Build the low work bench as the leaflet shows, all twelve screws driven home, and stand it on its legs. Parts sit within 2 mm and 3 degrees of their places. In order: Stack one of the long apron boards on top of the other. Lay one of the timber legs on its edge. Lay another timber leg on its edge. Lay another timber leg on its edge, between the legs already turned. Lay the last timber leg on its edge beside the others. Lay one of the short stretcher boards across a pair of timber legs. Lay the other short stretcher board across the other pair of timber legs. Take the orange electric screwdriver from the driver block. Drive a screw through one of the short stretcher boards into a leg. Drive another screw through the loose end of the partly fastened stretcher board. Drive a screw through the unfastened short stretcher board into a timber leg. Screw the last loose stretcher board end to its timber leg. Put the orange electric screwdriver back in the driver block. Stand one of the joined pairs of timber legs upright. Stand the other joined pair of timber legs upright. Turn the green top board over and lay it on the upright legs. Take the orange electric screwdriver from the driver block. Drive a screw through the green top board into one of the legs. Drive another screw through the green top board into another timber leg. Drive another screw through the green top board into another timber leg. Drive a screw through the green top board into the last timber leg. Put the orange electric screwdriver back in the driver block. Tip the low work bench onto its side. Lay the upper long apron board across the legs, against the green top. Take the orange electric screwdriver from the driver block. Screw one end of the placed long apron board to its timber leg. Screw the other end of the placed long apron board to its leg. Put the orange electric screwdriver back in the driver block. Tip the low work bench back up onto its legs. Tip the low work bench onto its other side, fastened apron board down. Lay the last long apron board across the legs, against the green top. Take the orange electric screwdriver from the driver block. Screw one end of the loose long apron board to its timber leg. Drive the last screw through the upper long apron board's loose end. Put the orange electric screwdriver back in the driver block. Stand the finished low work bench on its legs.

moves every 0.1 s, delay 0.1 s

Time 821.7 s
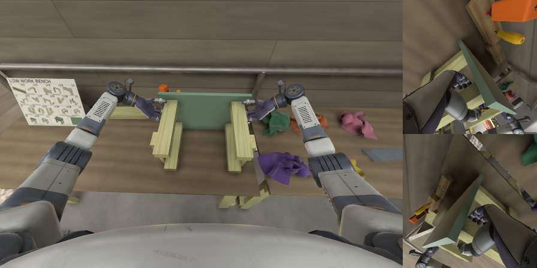C552 R550611379400500502501599511062t515508624i521585626m504585625r487588622l473587610e598596291 L454611380600500497499400490063t515492624i521414626m504414626r487408622l472404606e398589294 E500552

R527495491505495496500l499500500 L475495492505505504500l500507502
R522490492509491492500 L479489493508509507500l500505501
R518486494512487489500l500500499 L483485494512512510500l500502500
R513482496515484486500l500500499 L487482495516515513500l500500499
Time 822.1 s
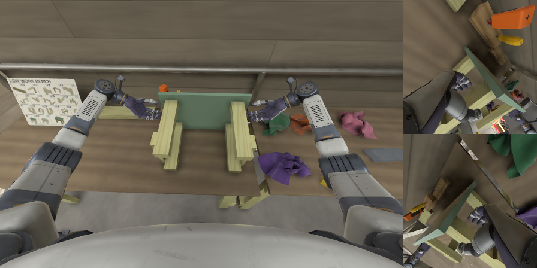C552 R562608374401509493507598520061t515509624i521585626m504585625r487586622l473583611e603594288 L443609376599507488505402481062t515491624i521415626m504415626r487414622l473415610e393587292 E500552

R510479497517482485500l499505498 L489480496518517515500l500500499
R509478496518482484500 L490478495518519516500l500500499e491478504
R509479494518482484500 L490478494518519516500l498495498
R509480492519481484500 L490479494519518516500l498494498
